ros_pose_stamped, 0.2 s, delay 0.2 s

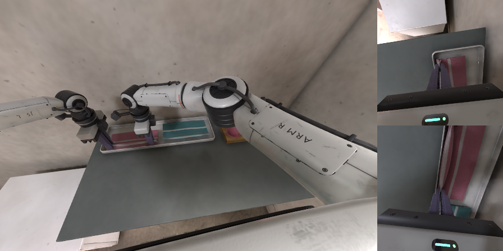R 518 99 39, 0 0 -100, 100 -4 0, 5. L 530 290 37, 0 0 -100, 100 -4 0, 5. Base. Head -11 49. Camera 147 -14 545, 65 -12 -75, -18 -98 0
right_pose: {position: {x: 0.5180, y: 0.0988, z: 0.0387}, orientation: {x: -0.722, y: -0.692, z: -0.001, w: 0.000}}
right_gripper: {position: 0.0046}
left_pose: {position: {x: 0.5301, y: 0.2898, z: 0.0375}, orientation: {x: 0.722, y: 0.692, z: 0.001, w: 0.002}}
left_gripper: {position: 0.0047}
base: {forward: 0.0000, left: 0.0000, turn_left: 0.000}
head: {pan: -0.184, tilt: 0.850}

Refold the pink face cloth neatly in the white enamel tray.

right_pose: {position: {x: 0.5235, y: 0.0982, z: 0.0676}, orientation: {x: -0.722, y: -0.692, z: -0.016, w: -0.016}}
right_gripper: {position: 0.0000}
left_pose: {position: {x: 0.5342, y: 0.2900, z: 0.0669}, orientation: {x: 0.722, y: 0.692, z: 0.017, w: 0.017}}
left_gripper: {position: 0.0003}
base: {forward: -0.0001, left: -0.0001, turn_left: 0.000}
